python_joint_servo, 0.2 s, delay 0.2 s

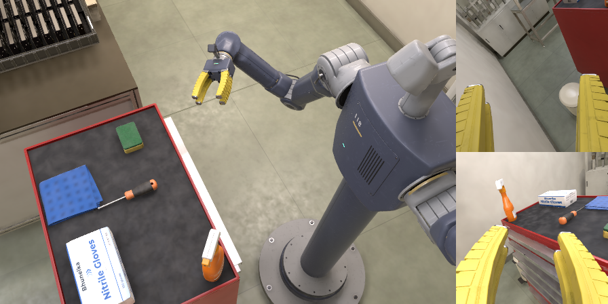R joints -8 27 48 123 -97 101 -57, 382 -400 1097, 59 81 -5, 75 -56 -35, 64. L joints 147 34 89 130 31 131 111, 258 581 1205, 89 -24 -39, -41 -80 -43, 110. Camera 630 376 2095, -20 -49 -85, -93 36 1
right.servo_j([-0.141, 0.475, 0.845, 2.154, -1.695, 1.766, -0.988])
right.gripper.move(0.064)
left.servo_j([2.563, 0.601, 1.548, 2.275, 0.535, 2.278, 1.941])
left.gripper.move(0.110)

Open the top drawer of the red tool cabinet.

right.servo_j([-0.182, 0.273, 0.874, 2.125, -1.795, 1.651, -0.687])
left.servo_j([2.562, 0.600, 1.548, 2.275, 0.535, 2.278, 1.941])
